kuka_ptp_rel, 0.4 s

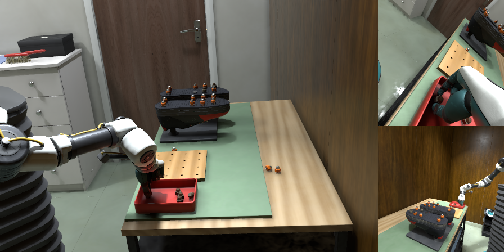R joints -13 45 99 73 -58 -54, 344 -371 832, 1 0 -100, 64 77 0, 8, tips 15 31 124, 16 63 125, 7 45 63, -10 43 56, -22 42 51. Torso joints 460. Base. Camera -149 -1241 1439, 56 73 -38, 77 -64 -9

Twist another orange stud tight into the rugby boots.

PTP_REL {A1 -5.92, A2 11.31, A3 4.39, A4 3.01, A5 10.56, A6 14.55}
GRIP(12.6)
SET_thumb({thumb_x 0.0, thumb_y -1.1, thumb_z 0.1})
SET_index({index_x -0.1, index_y 1.2, index_z 0.1})
SET_middle({middle_x 0.2, middle_y -1.2, middle_z 5.2})
SET_ring({ring_x 0.1, ring_y -0.7, ring_z 3.7})
SET_little({little_x -0.2, little_y -1.7, little_z 3.4})
